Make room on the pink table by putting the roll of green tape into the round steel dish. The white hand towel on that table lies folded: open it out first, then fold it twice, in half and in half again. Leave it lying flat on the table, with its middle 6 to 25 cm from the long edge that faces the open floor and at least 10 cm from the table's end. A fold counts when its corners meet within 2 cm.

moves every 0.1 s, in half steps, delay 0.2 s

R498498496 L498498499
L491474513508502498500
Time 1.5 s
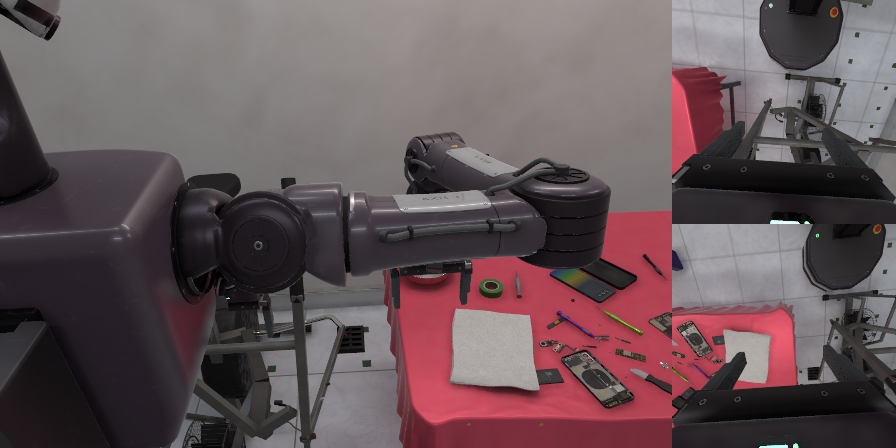C533 R528666429500600500400500500110e549580362 L436683432500600500400500500110e371651374

L479434536524506497500
L469410551532508495500
L466404555535508494500
L469402554535510494500
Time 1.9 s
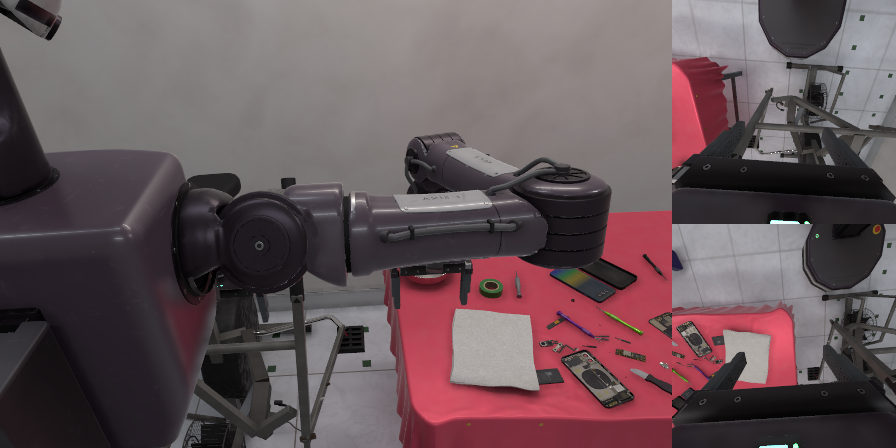C533 R528667429500600500400500500110e549580362 L433673438502599511400502503110e368650376

L472402553535510494500
L472402553533508493500
L471402555533508493500
L469400554535508494500
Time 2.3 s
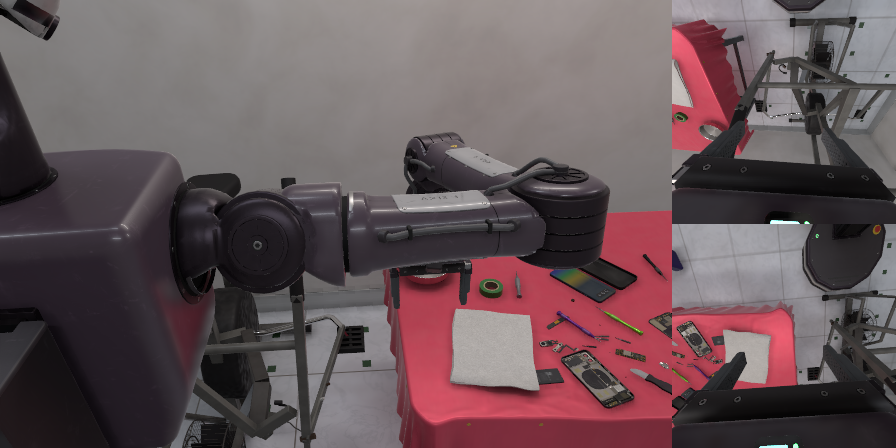C533 R528667429500600500400500500110e549580362 L427652450508593536401504511110e361648384

L470400552535508494500
L470400552535510494500
L470400552535510494500
L471398551535508494500
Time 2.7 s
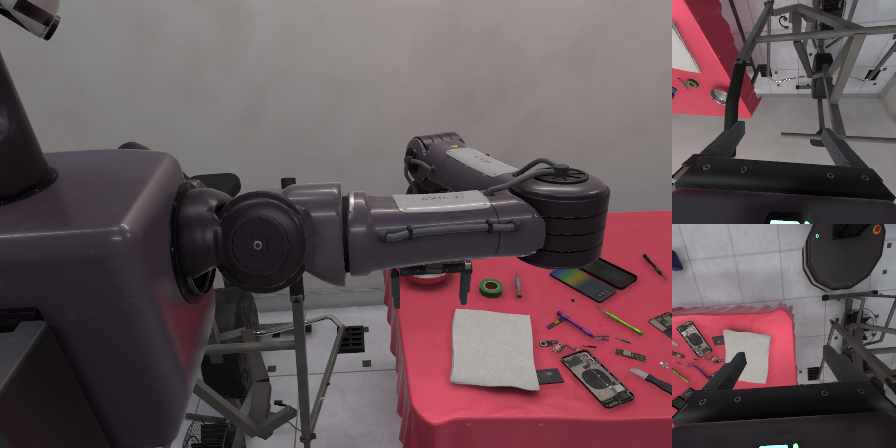C533 R528667429500600500400500500110e549580362 L421630463516580558402506519110e357646389

L471398551535508494500
L471398551535508494500
L471398551535508494500
L470396549535508494500
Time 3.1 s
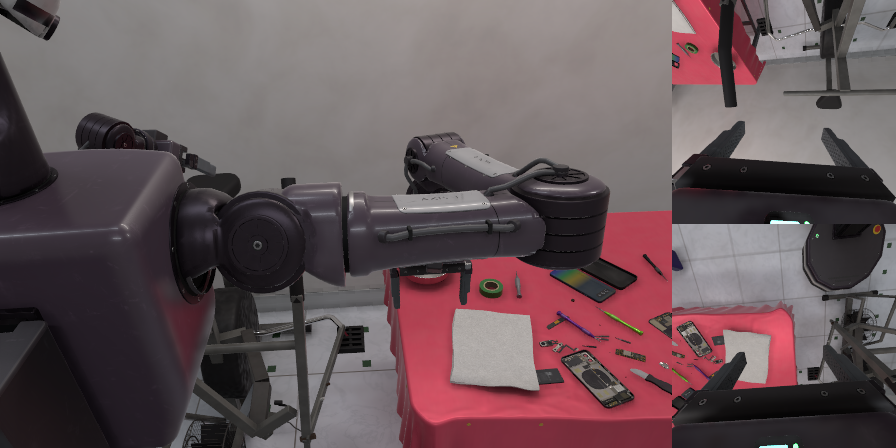C533 R528667429500600500400500500110e549580362 L415608475524562575404504527110e360644393

L469398547535508494500
L478426533527506496500
L488466514
L494492501504500498500
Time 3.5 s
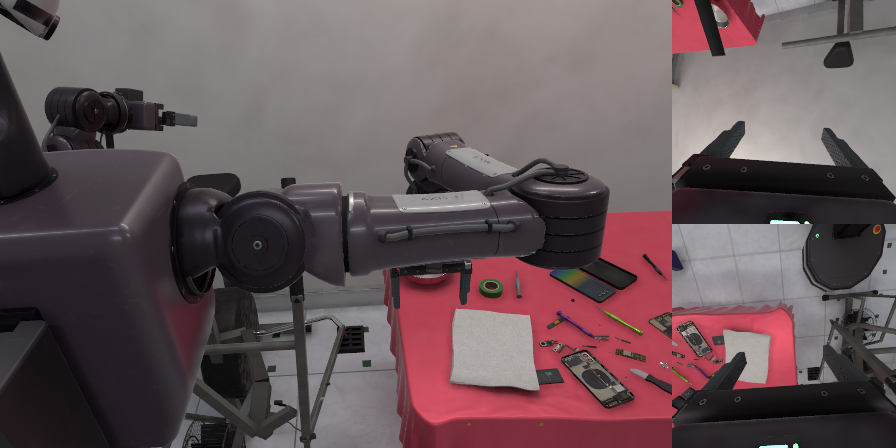C533 R528667429500600500400500500110e549580362 L410587486531540586406500534110e372642395

R498496496
hold
hold
R499498502503500499500
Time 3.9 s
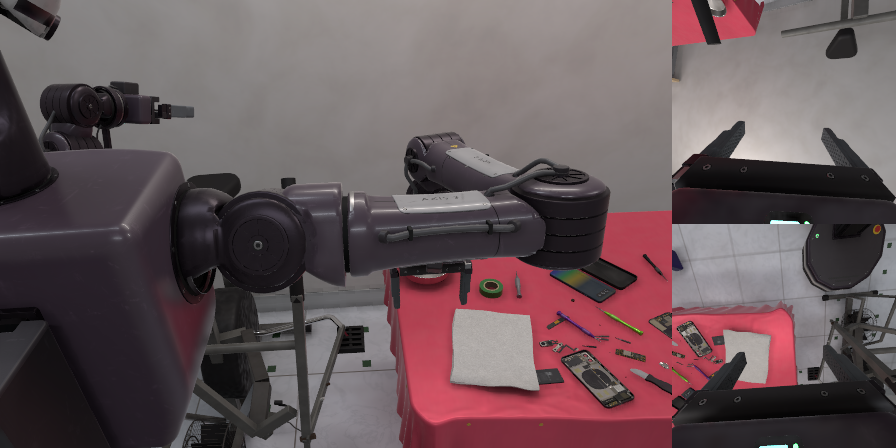C533 R528666429500600500400500500110e549580362 L409585487532537587406500535110e376642395

R496496509506498502500
R493494517509498504500
R493492524513496506500
R494490534516496505500
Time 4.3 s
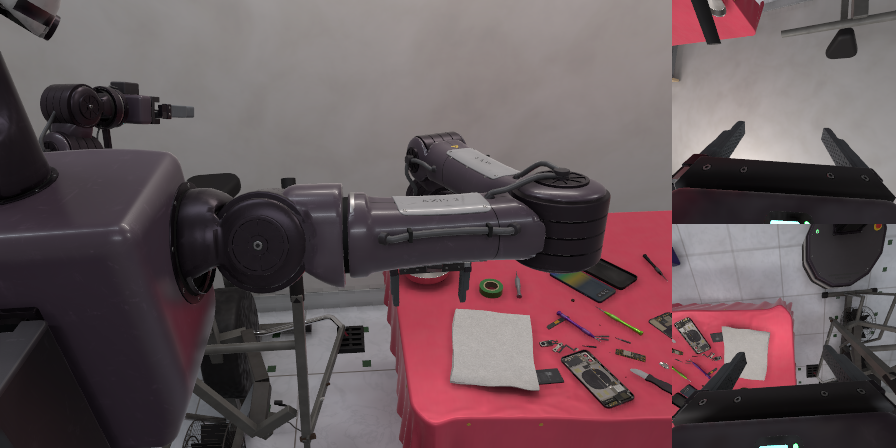C533 R528666431499600503400499499110e549581361 L409585487532537587406500535110e376642395

R493488543520496506500
R493484551524494507500
R494480556529494507500
R499474564532496507500
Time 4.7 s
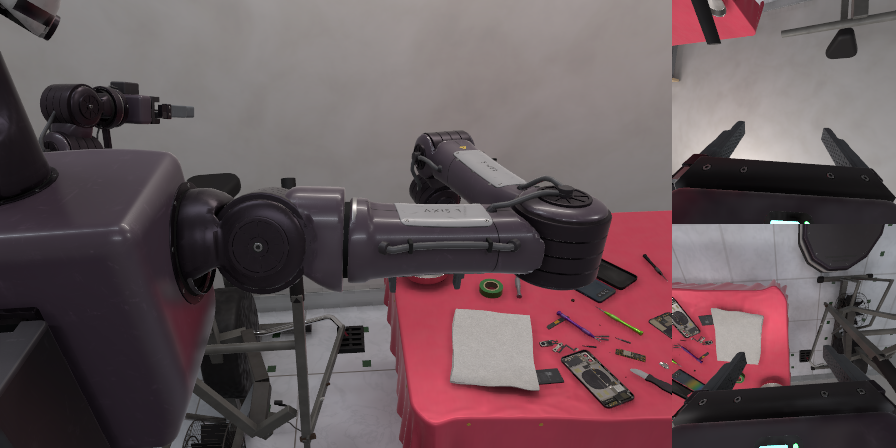C533 R527664440494599516400494495110e549585359 L409585487532537587406500535110e376642395

R501468568533498505500
R506460571537498503500e491544489
R514454574541500503500e484558487
R523448575542502501500e481560485
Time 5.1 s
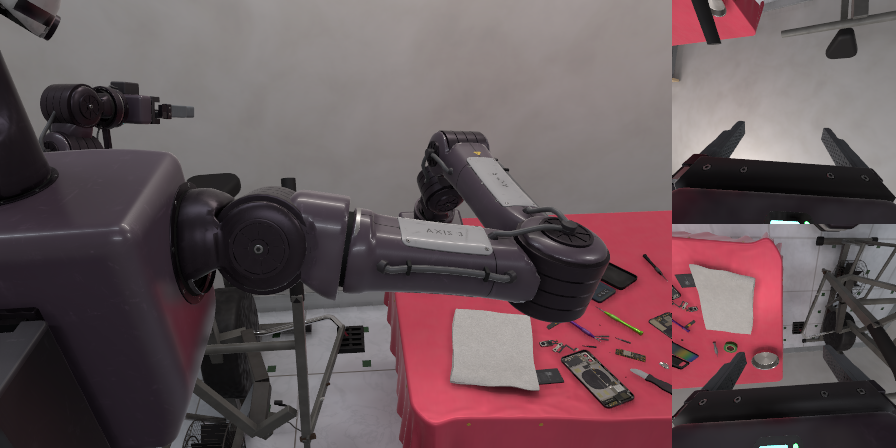C533 R527659455489592538401492491110e548593356 L409585487532537587406500535110e376642395

R532442571544504498500e478558490
R542438566544508498500e475562491
R555436558544514495500e468566493
R568434550542518494500e462570499
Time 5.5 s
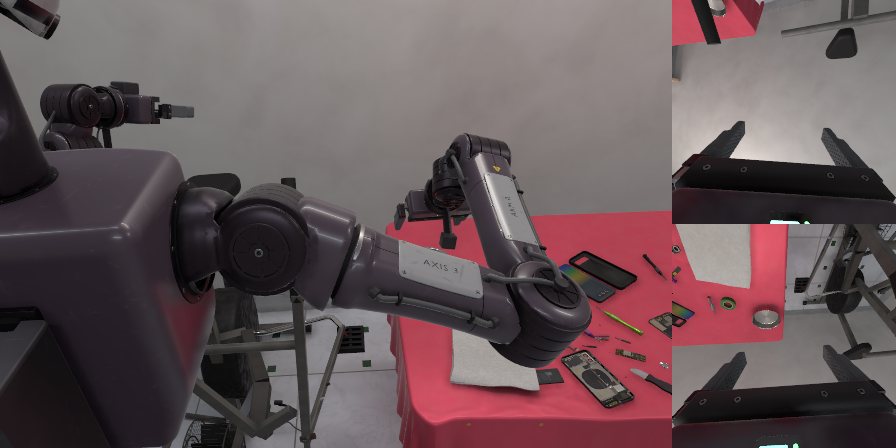C533 R533647472490575565401495491110e544606353 L409585487532537587406500535110e376642395

R579438540540520493500e457570503
R587440531540524493500e450572507
R597440523542528494500e443572517
R604436516544532495500e437570530
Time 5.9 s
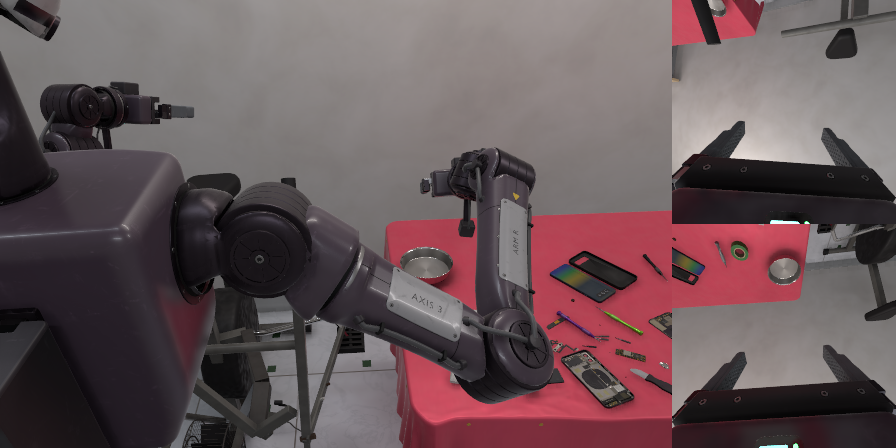C533 R550634483503551586400501503110e536621352 L409585487532537587406500535110e376642395

R610428515549532494500e430566547
R606418517553532492500e429554568
R594410517556530491500e433538583 L497498498
R582404514555530489500e439524592
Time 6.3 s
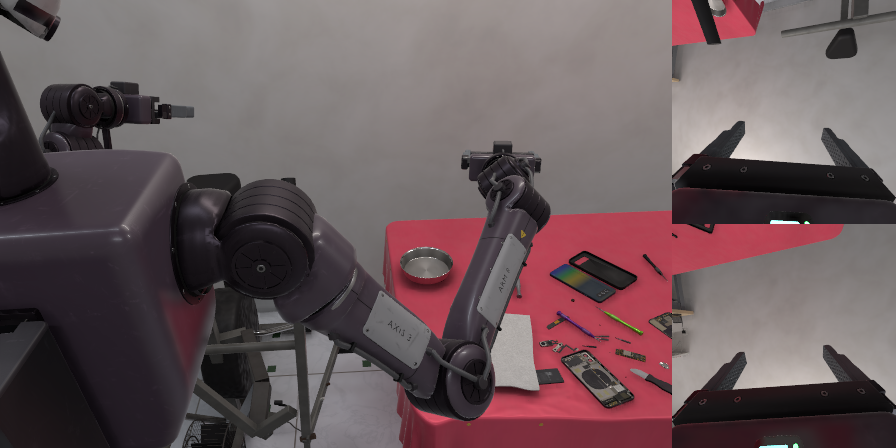C533 R574619487526519595403499526110e522635359 L409585487532537587406500535110e376642395

R574408508554534488500e443510597
R564414501549538487500e444496600
R555424496544542488500e446484601
R544438495539546492500e444474602
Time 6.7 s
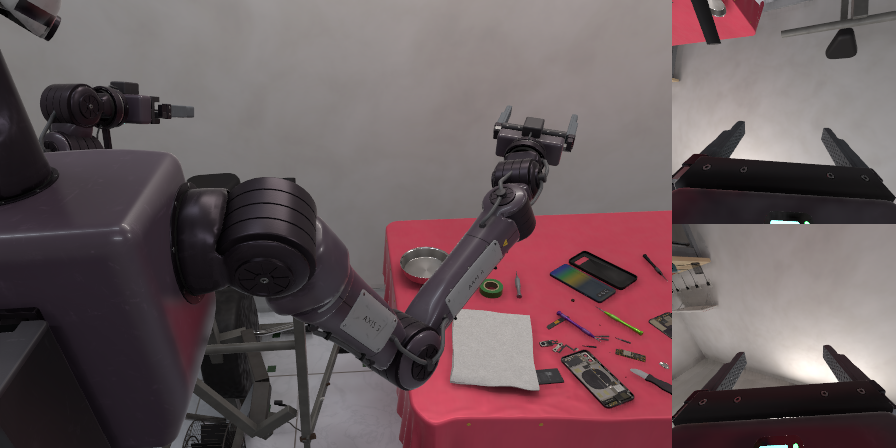C533 R592601490548479585412493547110e509641378 L409585487532537587406500534110e376642395

R531452497530548494500e443462601
R519462500523550498500e443450597
R508472503516550505500e447438592
R502482501510550514500e448430586
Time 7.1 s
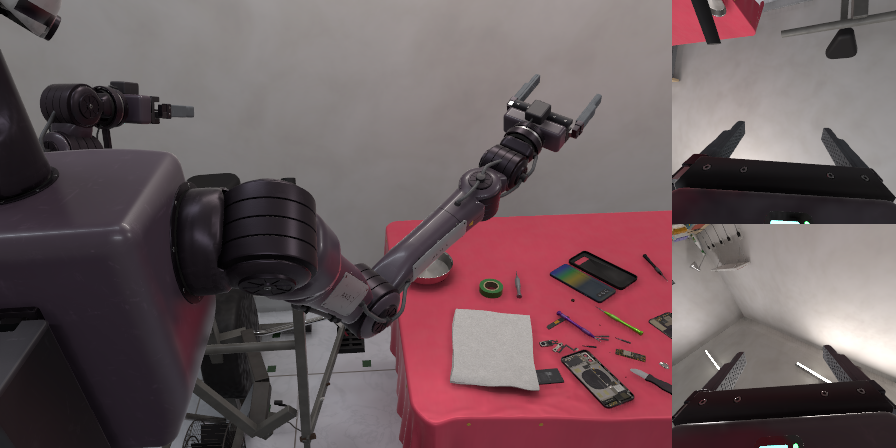C533 R602590490571457557432482571110e497636399 L409584487532537587406500534110e375642395

R501496496505546525500e453422579
R507520490502540537500
R514550486500532550500e472410561
R519584482497524563500e479404553
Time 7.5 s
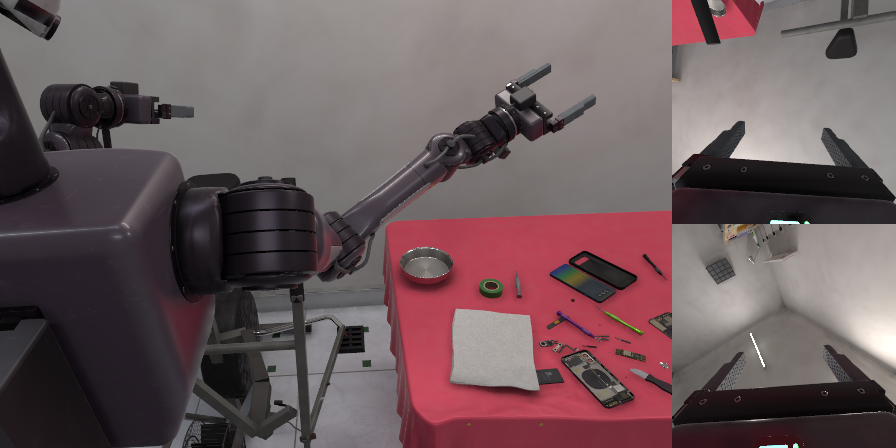C533 R603589490591467526464471589110e485623417 L409585487532537587406500534110e375642395

R512606486494514570500e490406541
R498612492488502569500e501414532
R481606500479490565500e506418523
R470586506473480556500e514422519
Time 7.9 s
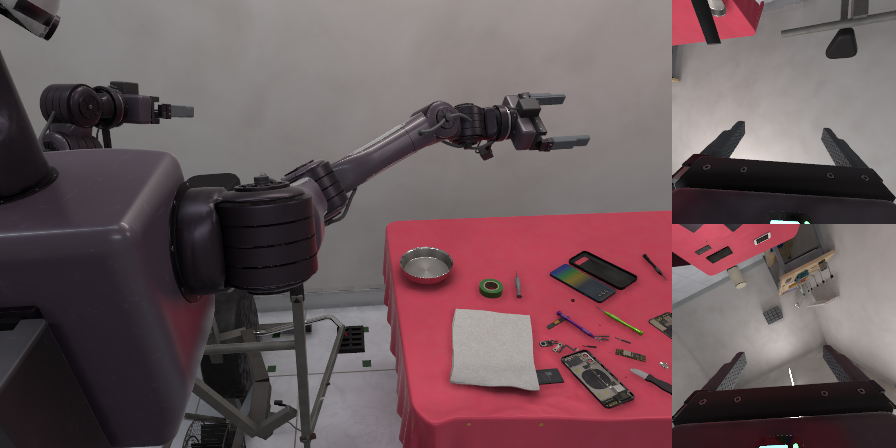C533 R607609488598514512494465593110e480604428 L409585487532537587406500535110e375642395

R466562511471472543500e517436511
R464544515472468532500e519446508
R466534516475464524500e518452505
R465524517478462519500e514460500
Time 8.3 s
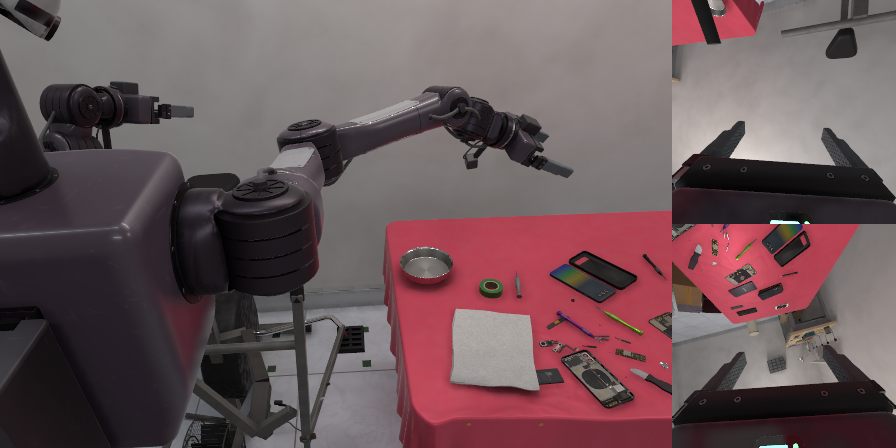C533 R601627490583552520488482598110e481588432 L409584487532537587406500535110e375642395

R463518519481464514500e515464503
R462512521485464512500e514466500
R463508519486464510500e517468497
R463504519488464507500e514472497
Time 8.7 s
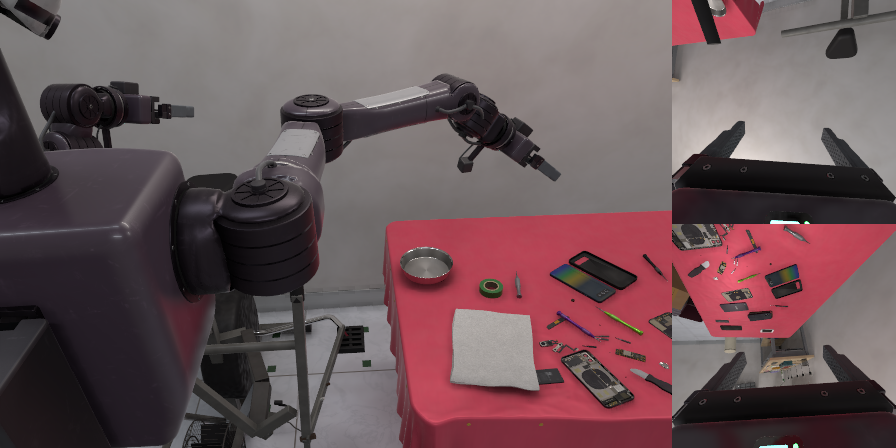C533 R593633496568566531463494593110e482579432 L409585487532537587406500535110e375642395

R464504522492466504500e512474496
R464500522495468504500e514480497
R465494520496470502500e514478497
R466494518497474501500e511482498
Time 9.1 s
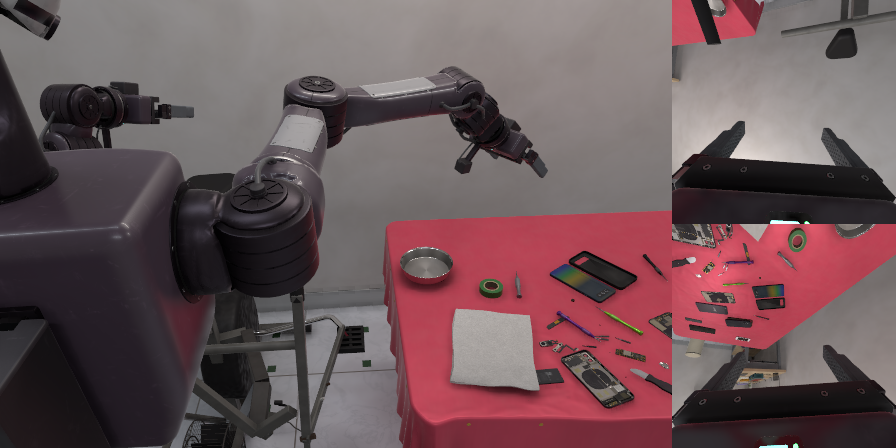C533 R586634501555572543440498580110e484572432 L409584487532537587406500535110e375642395

R469492518497476501500e512486496
R471494515499478502500e511488495
R475492512500480500500e511492498
R478494512501484498500e508492498
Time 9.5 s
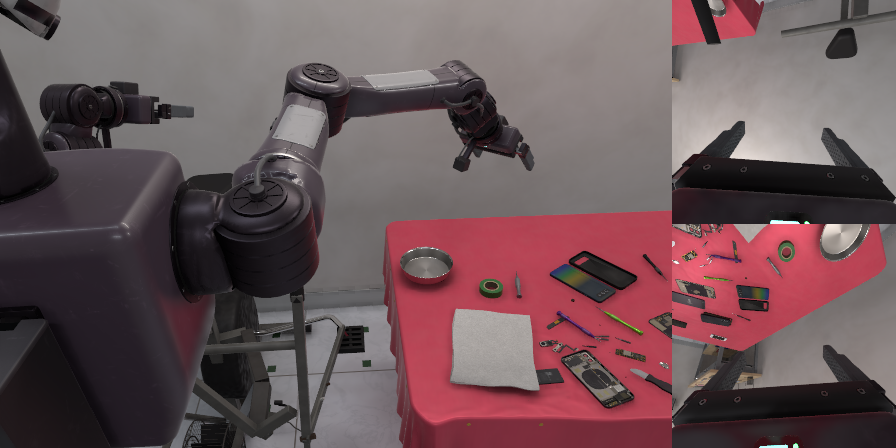C533 R579634506545574551425500566110e485567431 L409585487532537587406500535110e375642395

R482494510501488498500e508494498
R485494505500490500500e511496498
R489494502500492500500
R493494500
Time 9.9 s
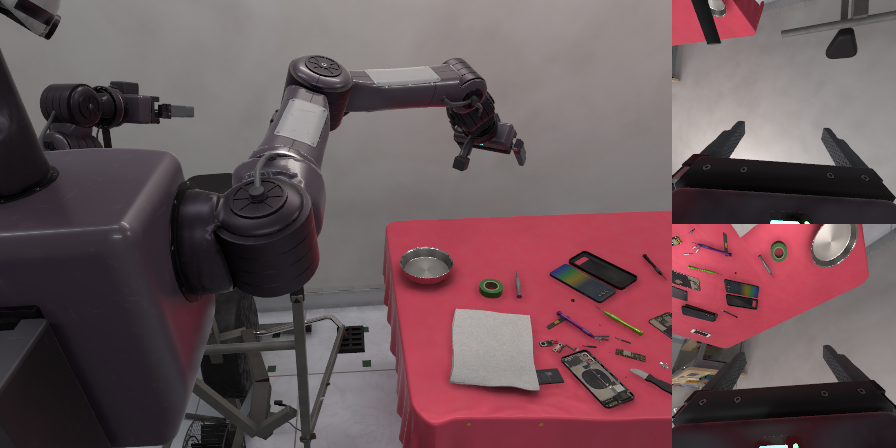C533 R575633509539573556418500557110e485565431 L409585487532537587406500535110e375642395

hold
hold
R497498498
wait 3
R496496495
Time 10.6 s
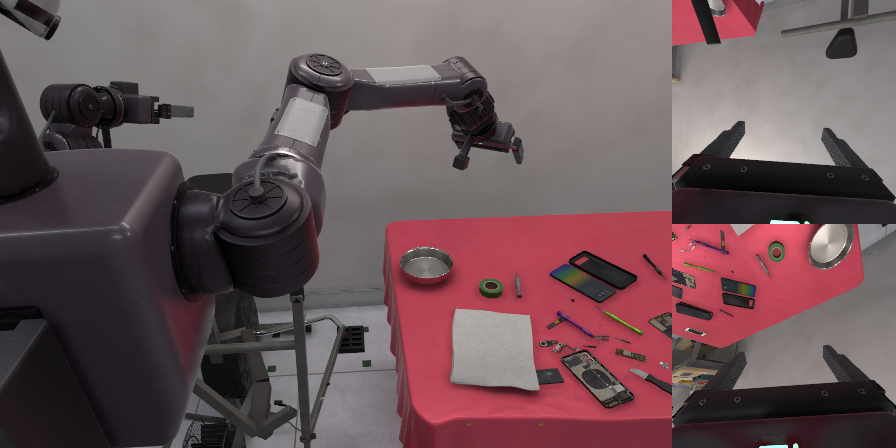C533 R574633509538573557417500555110e486564431 L409584487532537587406500535110e375642395

R494494494
hold
hold
hold
hold
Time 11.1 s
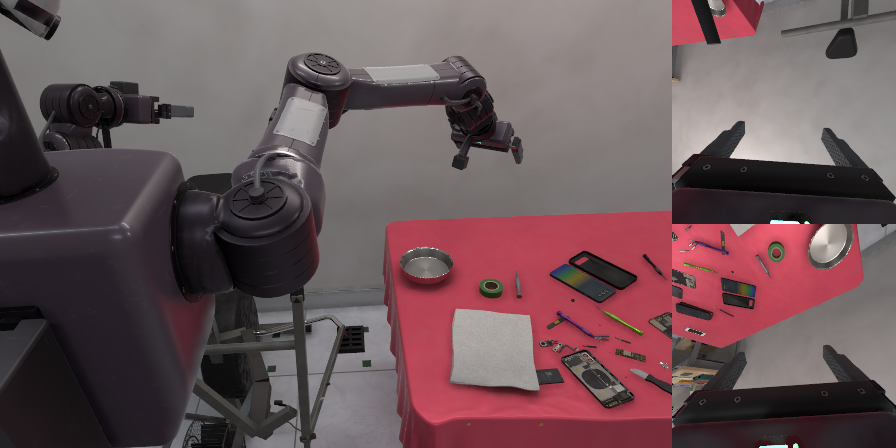C533 R574632509538573557417500555110e485564431 L409584487532537587406500535110e375642395

R498500496 L498502496
R498506496e506512499 L497508498e498506503
R498514496e506520499 L497514498e498516506
R498520496e506528499 L497522498e502524504
R497528498e504536501 L497528498e502530501
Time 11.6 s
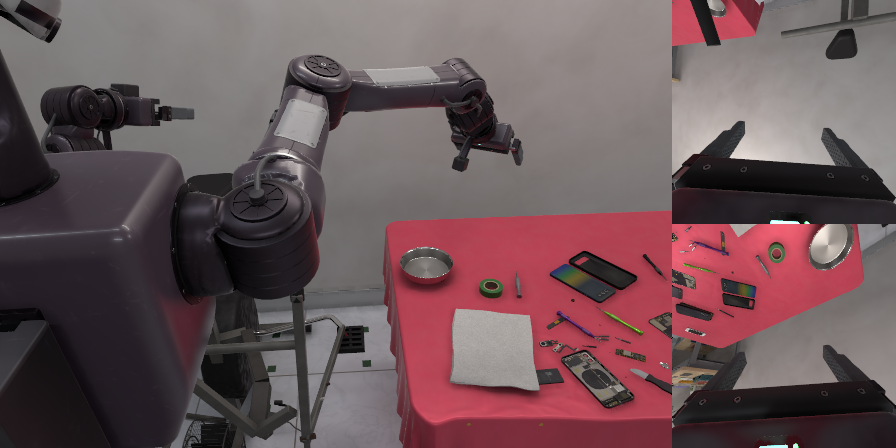C533 R574634509538573557417500555110e485564431 L409586487532537587406500535110e375642395

R497534498e504542501 L498536496e503536499
R497540498e504546501 L498544496e501542498
R498546496e506550502 L499550497e499546494
R498546496e506550502 L499546497e501544496
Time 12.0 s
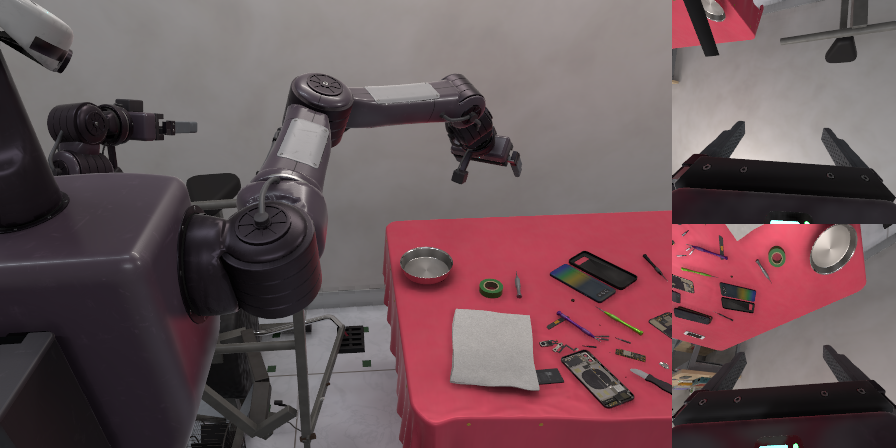C533 R574641509538573557417500555110e485571431 L409594487532537587406500535110e375649395

R497542498e504548501 L497542498e504542498
R497538498e504546501 L495540497e504540501
R497536498e506544499 L498538496e503540502
R498536496e506544499 L498538496e503540502
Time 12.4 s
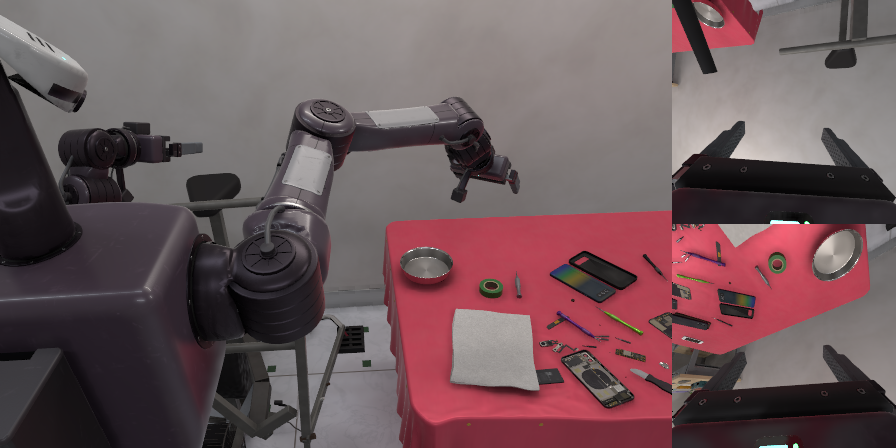C533 R574652509538573557417500555110e485581431 L409604487532537587406500534110e374659394

R498540496e506546499 L497540498e503540499
R498538496e504544501 L498538499e503538499
R497534498e504542501 L498536499e502538501
R497534498e506542499 L498536496e503538502
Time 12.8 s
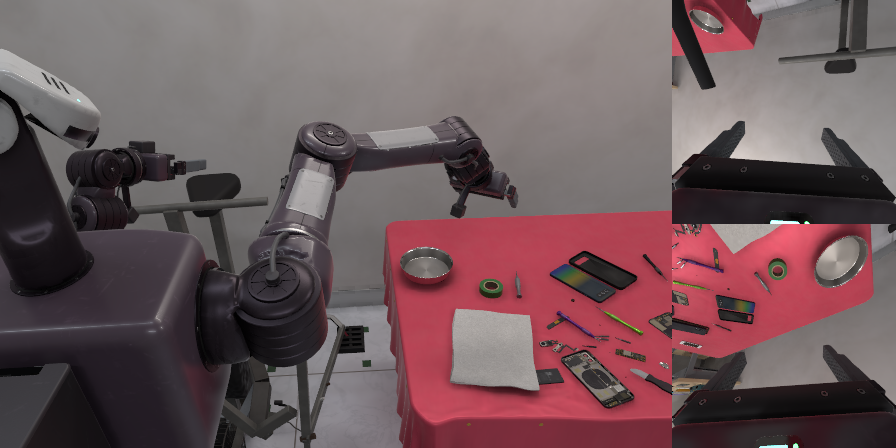C533 R574661509538573557417500555110e485590431 L409613487532537587406500534110e374668394

R497534498e506542499 L498536496500500500500e503538502
R498538496e504546501 L498540496e503540499
R499538497e504546501 L497540498e503540499
R497536498e506544499 L498538499e504538501
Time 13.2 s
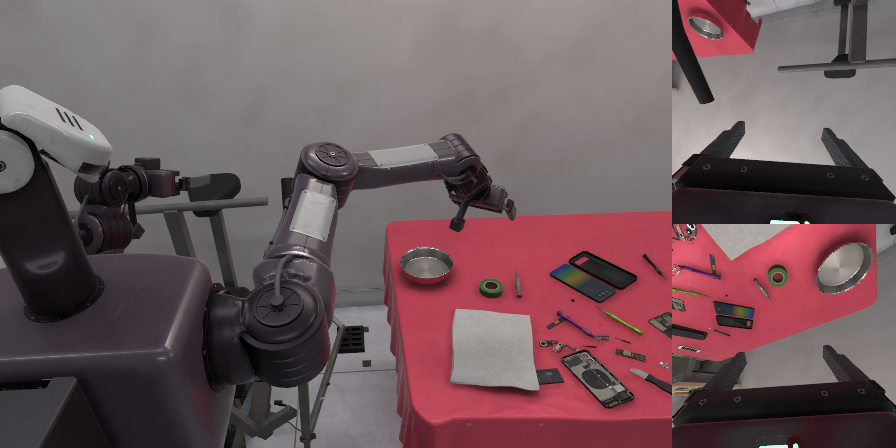C533 R574669509538573557417500555110e485598431 L409621487532537587406500534110e374676394

R498534496e506542499 L498536499e503538502
R498534496e504544501 L498536496e503538502
R498534499e506544499 L498536496e503538502
R497538498e506544499 L498538496e502540501
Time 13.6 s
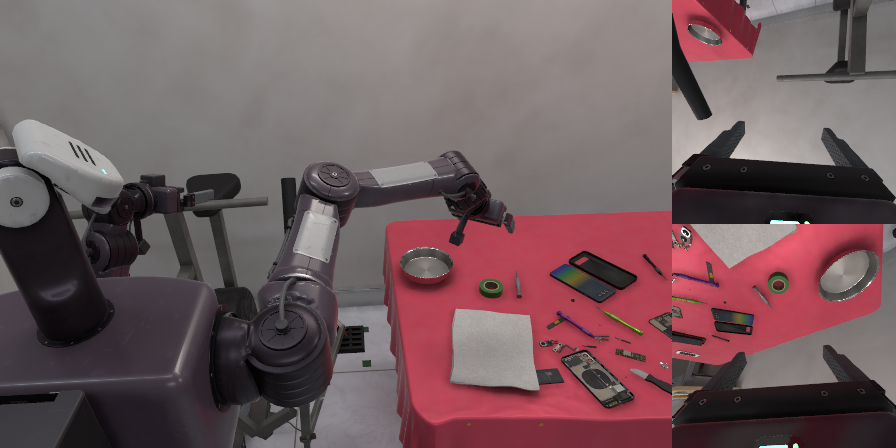C533 R574678509538573557417500555110e485607431 L409630487532537587406500534110e374685394

R498540496e504546501 L498542499e503540499
R497538498e504546501 L498540499e503540499
R498538499e506544499 L498538496e503538499
R499534497e506542499 L498536496e503538502
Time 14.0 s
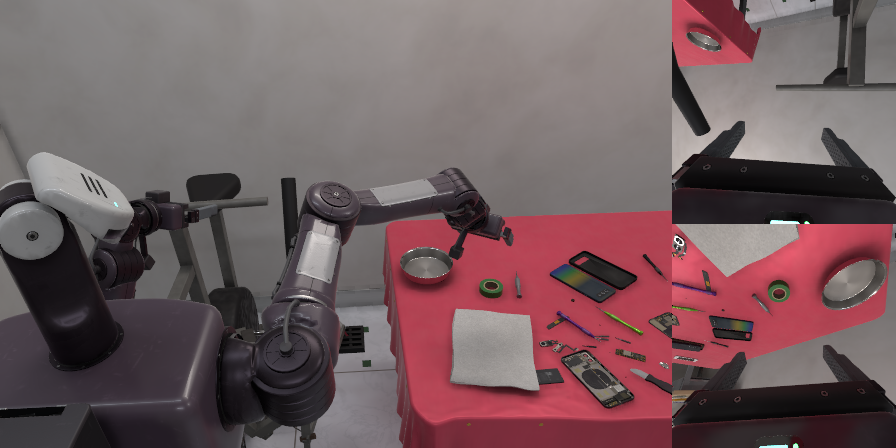C533 R574687509538573557417500555110e485616431 L409639487532537587406500534110e374694394

R498534496e504542501 L498536499e502538504
R497534498e504542501 L498536499e503538502
R497538498e504544501 L497538498e503538499
R499536497e504544501 L497538498e502538501
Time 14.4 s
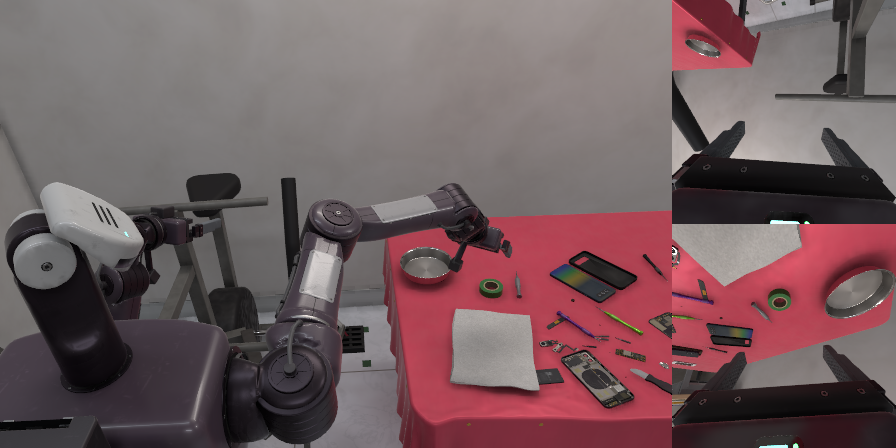C533 R574695509538573557417500555110e485625431 L409648487532537587406500534110e374703394

R499536497e504544501 L498538496e502538501
R497534498e504542501 L499536497e503538502
R497538498e504544501 L498538499e503540499
R497536498e504542501 L497538498e503538499
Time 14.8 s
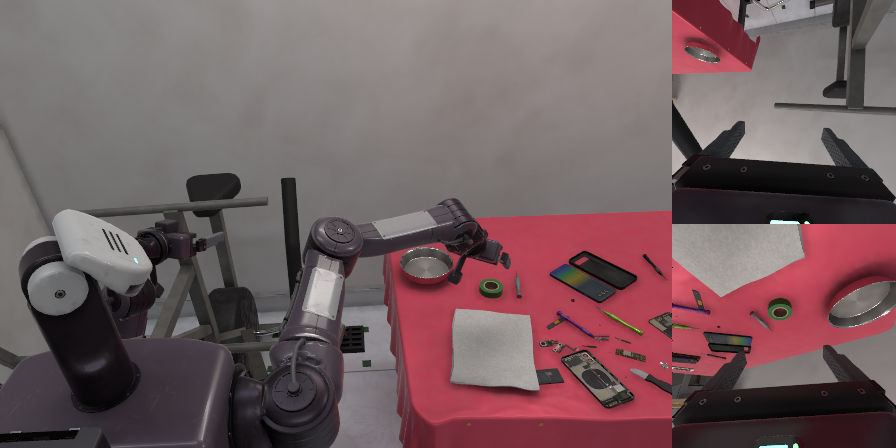C533 R574704509538573557417500555110e485634431 L409656486532537587406500534110e374711394

R499532497e506540499 L498534496e505536503
R499524497e504536498 L499526497e507534512
R497516498e503528499 L498516499e505524511
R497508498 L497508498e502512504
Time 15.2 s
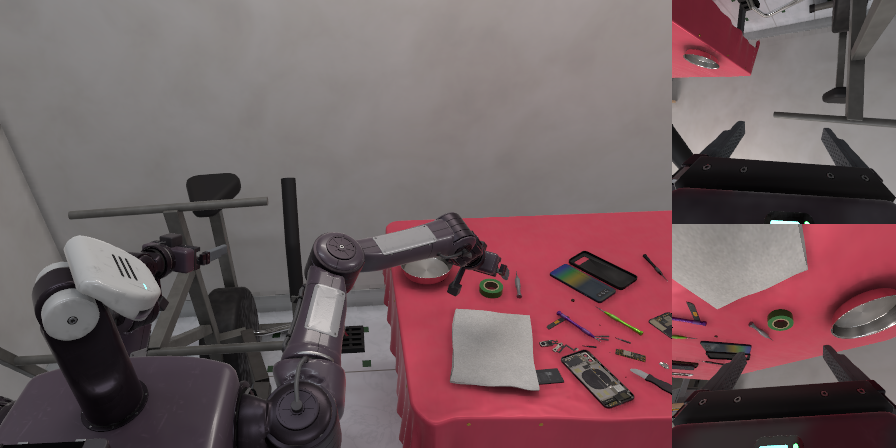C533 R574712509538573557417500555110e485642431 L409664486532537587406500534110e374720394

Le501502498
R499498497
hold
hold
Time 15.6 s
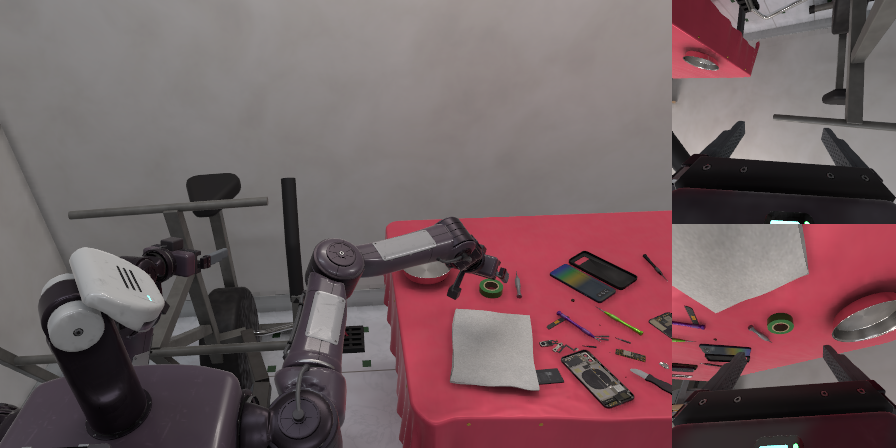C533 R574714509538573557417500555110e485645430 L409666486532537587406500534110e375723396

hold
R513528516501500498491
R527556535503500499481
R535570542503500499500
R533564541502500497478
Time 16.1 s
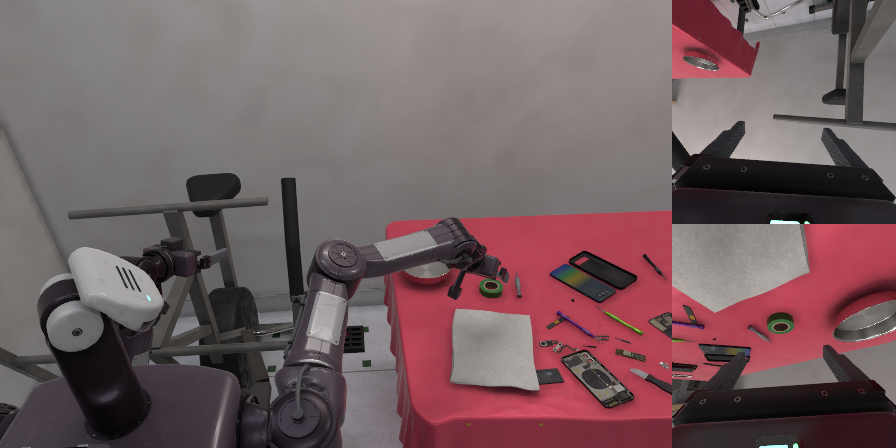C533 R575716510538573557417500555110e488647431 L408666486532537587406500534110e375723395

R523550530
R514536519
R507528512
R504522508e560544460
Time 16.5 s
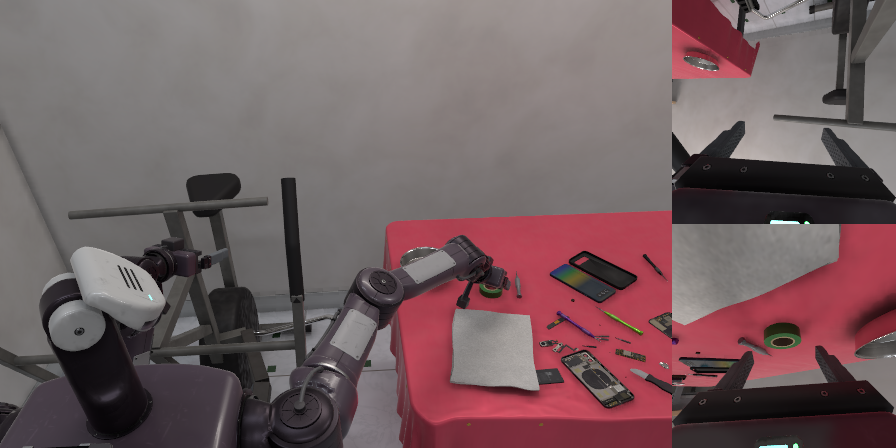C533 R582731519539572557417501555088e503662427 L409666487532537587406500534110e375723395

R502516504503498499500e541536470
R503510499503500499500e522530481
Re511520491
R494500494
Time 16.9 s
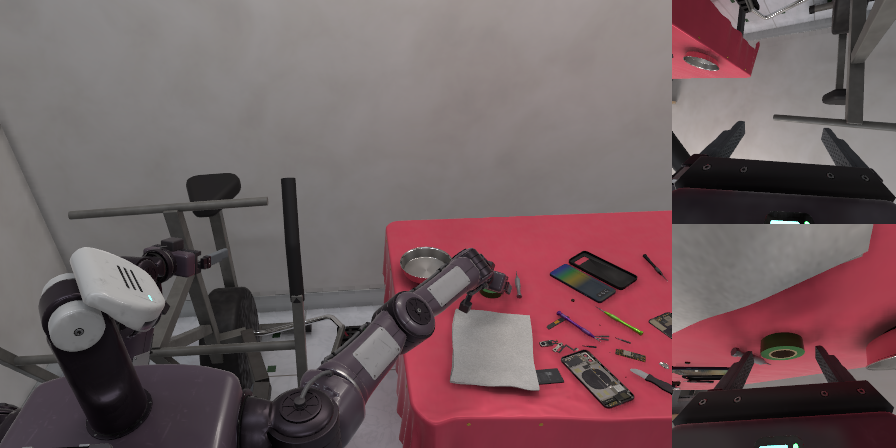C533 R584736522539572558417500555088e515670420 L409666486532537587406500534110e375723395

hold
hold
hold
hold
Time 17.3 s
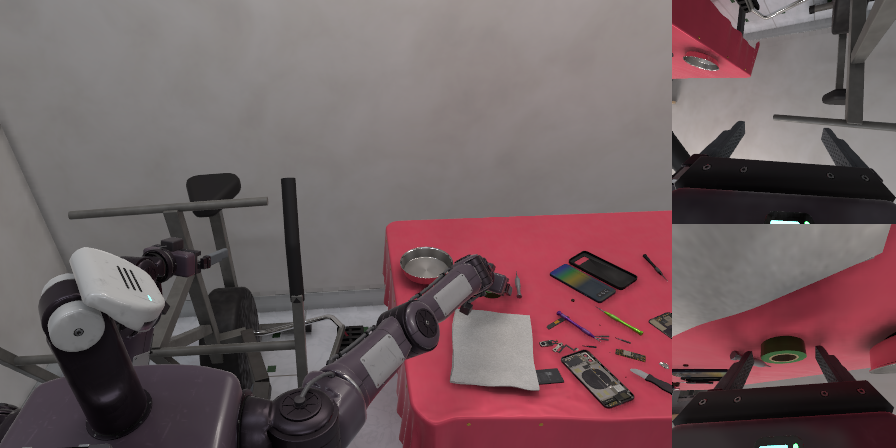C533 R585738523539572558417500555088e516673418 L409666486532537587406500534110e375723395

Re498498503
R493494493
R493494493
hold
hold
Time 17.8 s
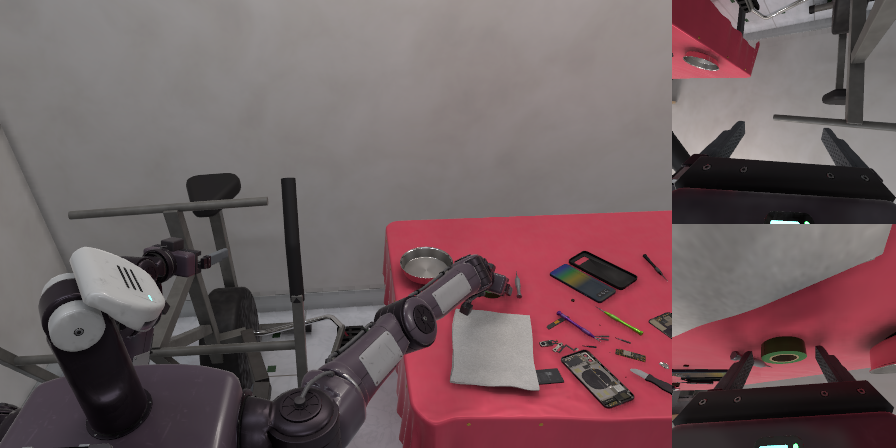C533 R585737523539571558417500555088e515671420 L409666487532537587406500534110e375723395

hold
R494496494500500500460
R494496494500500500460
R496496492500500500460
hold
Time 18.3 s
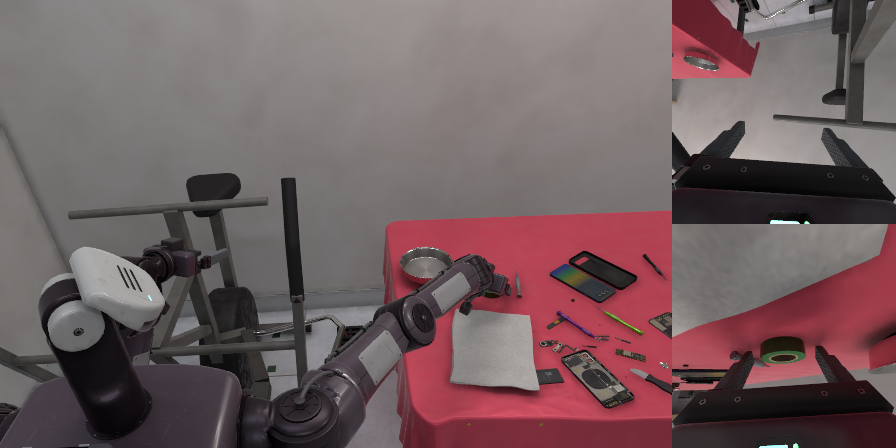C533 R585738523539572558417500555088e515671420 L409666487532537587406500534110e375723395

R494494494500500500460
R494494494500500500460
R496496495500500500490
R496496495500500500490
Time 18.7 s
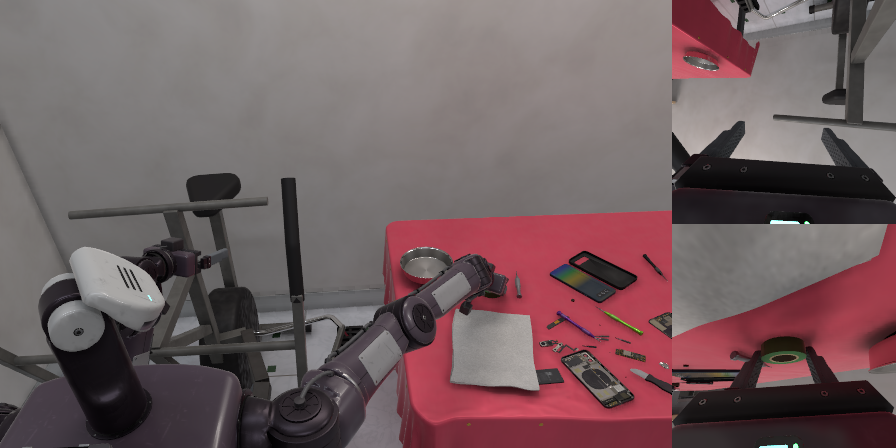C533 R585738523539572558417500555061e515670420 L409666487532537587406500534110e375723395

R497490493501500498490
R493478493e487480513
R489468491500500500500e483478515
R490468486e476476518
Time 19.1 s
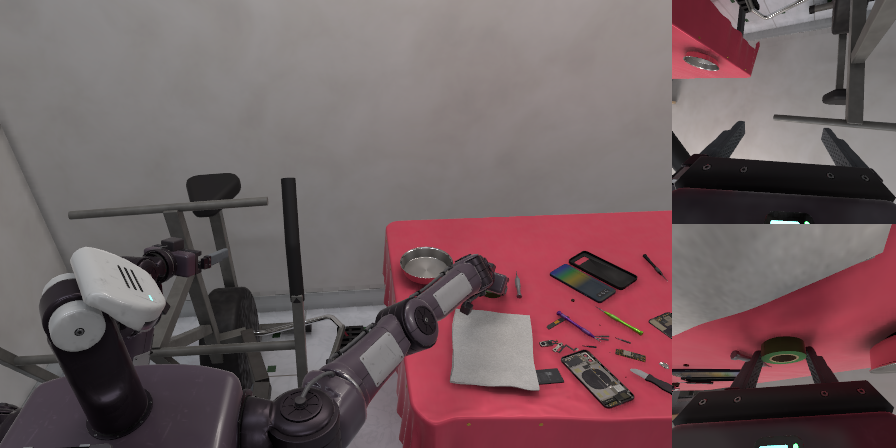C533 R585737523539571558417500555060e516671419 L409666486532537587406500534110e375723395

R493466488
R492466490
R483460493
R471448497
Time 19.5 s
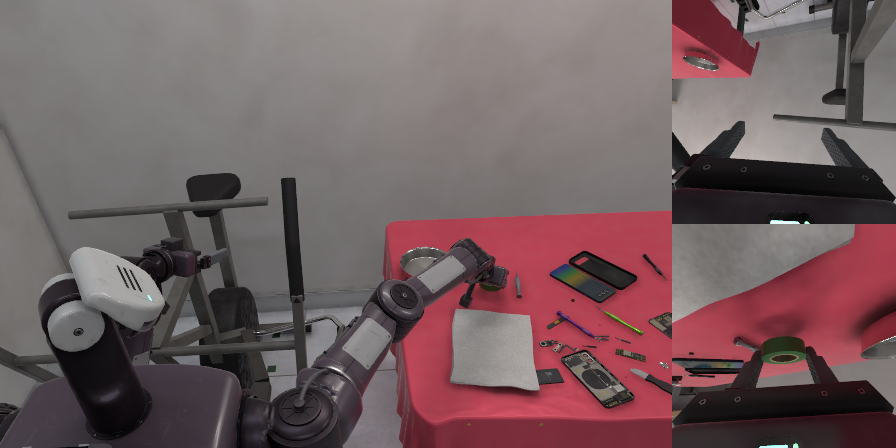C533 R584730521539572558417500555060e510665423 L409666487532537587406500534110e375723395

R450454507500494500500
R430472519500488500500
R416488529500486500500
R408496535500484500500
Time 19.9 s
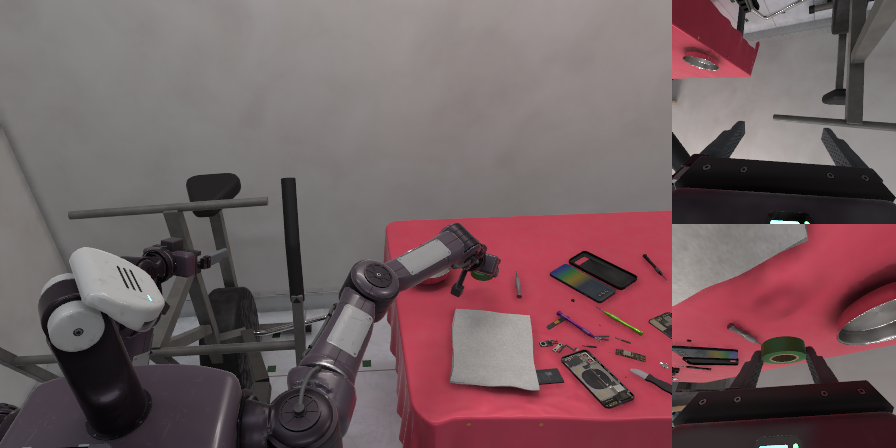C533 R576721523537572559415500553060e500656428 L409666486532537587406500534110e375723395

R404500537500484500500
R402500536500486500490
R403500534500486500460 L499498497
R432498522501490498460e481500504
